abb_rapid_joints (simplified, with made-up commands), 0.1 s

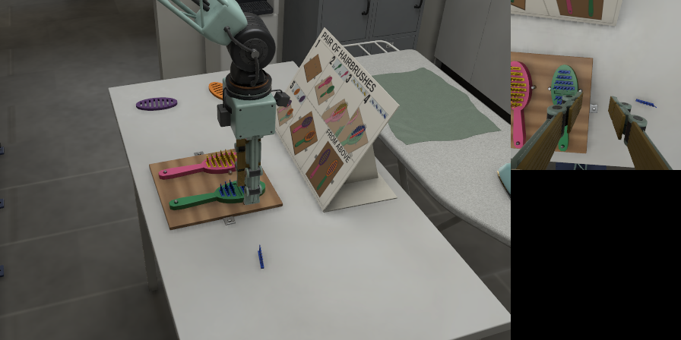R joints 5 45 88 0 47 -2, 893 -79 978, 0 1 -100, -6 -100 -1, 54. Torso joints 153. Base. Camera 577 -1038 1779, 26 76 -60, 95 -32 1
MoveAbsJ [5.4,45.3,88.0,0.5,46.7,-2.2], v10, fine, tool0;
g_MoveTo 54.5;
Set_torso [153.3];
Set_base [0.0,0.0,0.0];

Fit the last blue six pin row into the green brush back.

MoveAbsJ [9.0,45.3,88.6,0.1,46.2,-2.0], v400, fine, tool0;
